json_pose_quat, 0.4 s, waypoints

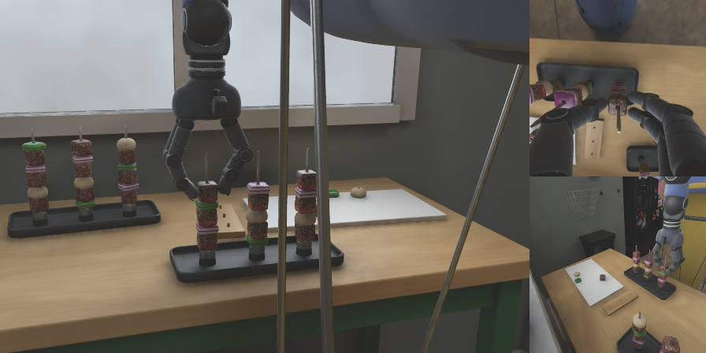R 635 71 152, 0 0 -100, 11 99 0, 35, tips 0 -29 177, 15 28 178, -15 29 178. Camera -246 346 414, 89 -38 -26, -39 -92 2
{"arm": {"position": [0.635, 0.071, 0.152], "rotation": [0.002, -0.053, -0.999, 0.000], "gripper": 0.035, "thumb": [0.000, -0.029, 0.177], "index": [0.015, 0.028, 0.178], "middle": [-0.015, 0.029, 0.178]}}

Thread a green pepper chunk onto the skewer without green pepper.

{"arm": {"position": [0.644, 0.071, 0.162], "gripper": 0.040, "thumb": [0.000, -0.031, 0.177], "index": [0.015, 0.030, 0.178], "middle": [-0.015, 0.030, 0.178]}}
